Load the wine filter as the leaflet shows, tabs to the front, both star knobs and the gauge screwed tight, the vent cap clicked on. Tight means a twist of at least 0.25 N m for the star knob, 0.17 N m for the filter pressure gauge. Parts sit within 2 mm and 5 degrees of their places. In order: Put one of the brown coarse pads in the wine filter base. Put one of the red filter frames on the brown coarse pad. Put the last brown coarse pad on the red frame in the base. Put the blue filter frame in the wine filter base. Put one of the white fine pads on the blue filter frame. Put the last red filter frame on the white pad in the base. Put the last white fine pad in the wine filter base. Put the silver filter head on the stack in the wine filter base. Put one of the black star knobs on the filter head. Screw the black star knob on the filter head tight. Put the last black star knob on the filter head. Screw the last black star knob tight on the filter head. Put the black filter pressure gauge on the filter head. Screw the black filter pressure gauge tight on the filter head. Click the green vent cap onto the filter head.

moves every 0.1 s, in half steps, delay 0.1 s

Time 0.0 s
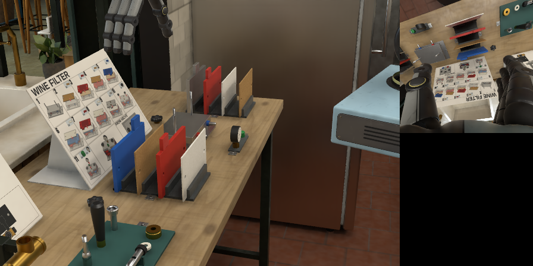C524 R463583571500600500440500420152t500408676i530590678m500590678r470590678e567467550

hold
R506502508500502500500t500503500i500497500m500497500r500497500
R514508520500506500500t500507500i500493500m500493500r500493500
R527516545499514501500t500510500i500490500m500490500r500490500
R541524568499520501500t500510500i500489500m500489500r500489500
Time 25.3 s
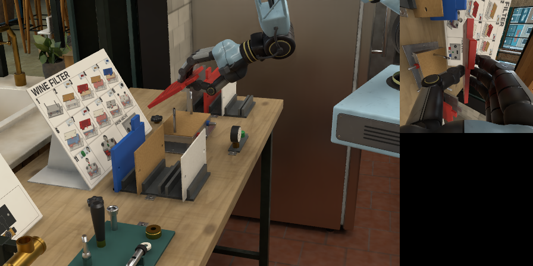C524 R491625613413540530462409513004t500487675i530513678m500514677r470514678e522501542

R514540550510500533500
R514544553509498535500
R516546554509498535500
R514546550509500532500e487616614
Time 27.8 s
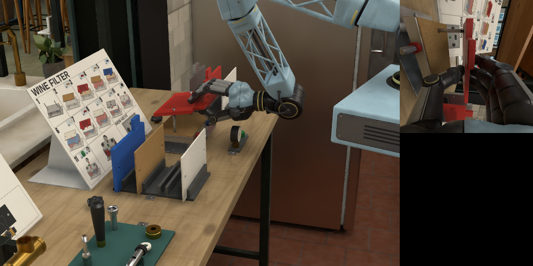C524 R495649632406514532488401506004t500486675i530512678m500513677r470514678e514538580

R499524499488498465500
R499526499488500465500
R500524500490500472500
R500518500492500479500
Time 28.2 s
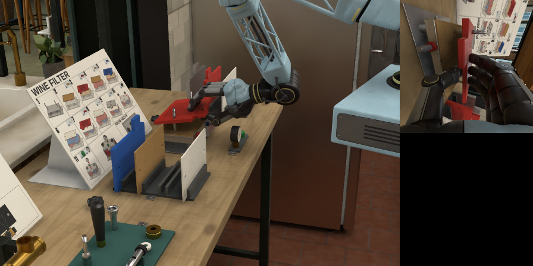C524 R495654632411535529467406512004t500485676i530511677m500512677r470513677e514530573

R501512501495500488500t500528486m500487495
R500504500498500493500
hold
hold
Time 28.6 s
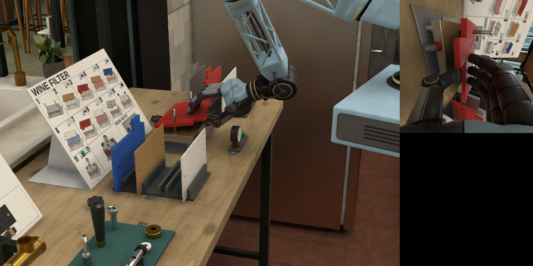C524 R495655632413540529462408514005t500484677i530511677m500512677r470513677e514528571

R501502499498500496500t500522490i500487494m500491497r500489496
R501504499498500493500t500508497i500495498m500497499r500496499
R500504500498500487500t500499500i500501500m500501500r500501500
R500502500498500482500
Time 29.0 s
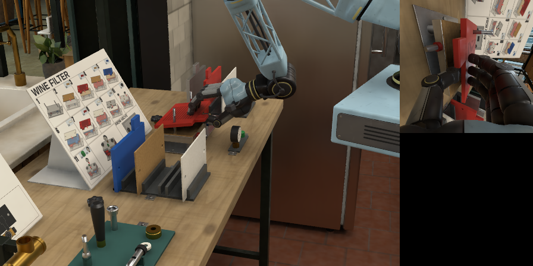C524 R495656632415544529459410515007t500482677i530512677m500513677r470513677e514527569

R504498498496500480500t500500499i500501500m500501500r500501500
R510500495496500483500t500500499i500501500m500501500r500501500
R519500493498500487500t500499499i500503500m500503500r500503500
R525496490498500490500t500494499i500507500m500508500r500508500
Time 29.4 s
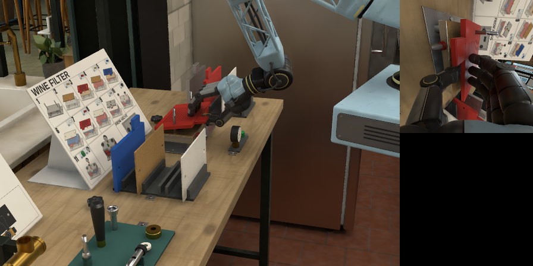C524 R497657631420554528449416517011t500480677i530514677m500515677r470516677e514522564

R525482490497500489500t500493498i500508500m500509500r500510500
R521464489495500485500t500493498i500506501m500506501r500507501
R513442488492500479500t500497499m500502501r500502501
R511426488492500476500t500501500i500502501r500499501
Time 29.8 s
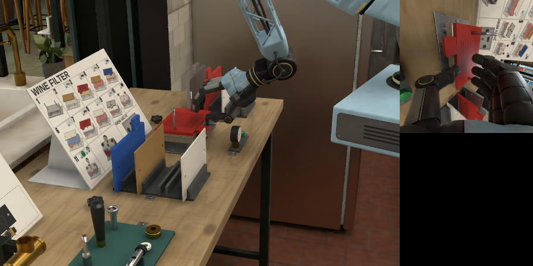C524 R501651629426562526441422520026t500473675i530521678m500522678r470524678e519510558

R503422481491500474500
R493426472491500471500
R479430460490500469500
R461444441488500468500
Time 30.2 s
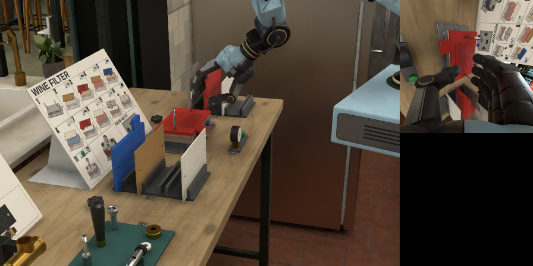C524 R501636623439576521428435524023t500475676i530522678m500522678r470523678e534488544

R445460427488500468500
R441472428493500472500e561448455
R447478439493500478500
R454482446493500481500
